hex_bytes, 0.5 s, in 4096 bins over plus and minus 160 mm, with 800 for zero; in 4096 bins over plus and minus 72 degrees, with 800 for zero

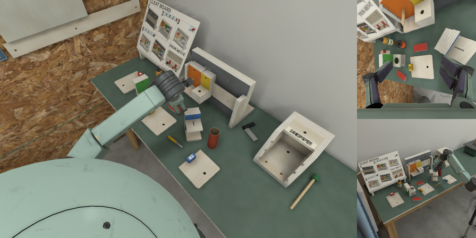R -40 578 558, -1 81 58, 52 51 -69, 108. Base. Camera 784, -2 79 62, 100 3 0

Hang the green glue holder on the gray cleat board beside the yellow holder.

6E73FAACE8FF7BF47B1A9800800800
